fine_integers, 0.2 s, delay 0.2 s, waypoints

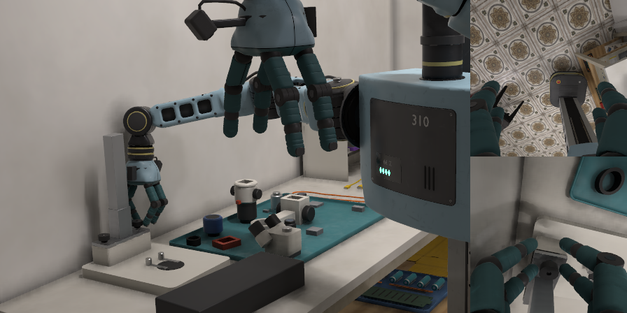R 316 -678 86, 11 9 -99, -66 75 0, 25, tips 18 -20 131, 19 20 131, -19 21 131, -19 -21 131. L 495 237 430, 0 0 -100, 0 -100 0, 112, tips 19 66 131, 19 -66 131, -19 -66 131, -19 66 131. Base. Camera 887 901 567, -45 -87 -20, -88 47 -5
31603,-67849,8592,-10671,28157,680,2455,1849,-2028,13091,1857,2046,13077,-1857,2140,13065,-1857,-2118,13061,49458,23668,42970,-31407,1,39,11170,1856,6610,13104,1857,-6612,13102,-1857,-6611,13103,-1857,6613,13101,0,0,0

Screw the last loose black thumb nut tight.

31381,-67570,8634,-8333,28912,540,1484,1849,-1551,13099,1857,1616,13104,-1857,1982,13099,-1857,-1844,13090,49422,23713,43025,-31421,4,13,11170,1856,6610,13104,1857,-6612,13102,-1857,-6611,13103,-1857,6613,13101,9,0,4
